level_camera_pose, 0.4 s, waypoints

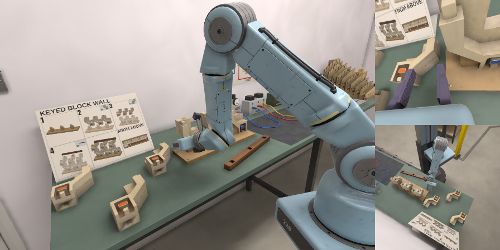R -39 353 711, -64 37 68, 75 12 65, 40. Camera 455, -3 37 93, 100 8 0
R490588428436537568575512565040

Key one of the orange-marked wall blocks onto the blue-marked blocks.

R477591414443574537572522566040
